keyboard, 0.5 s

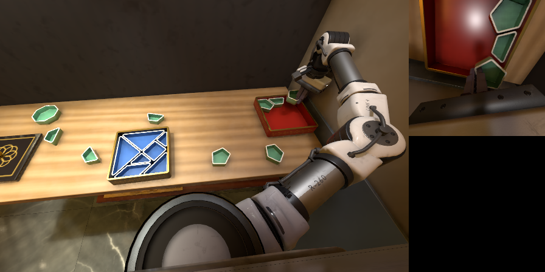R 389 473 528, 0 100 0, -57 0 82, 2. Base. Head -6 54. Camera 548, 0 81 59, 100 0 0

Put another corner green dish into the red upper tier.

> a1 f10 s1 x2
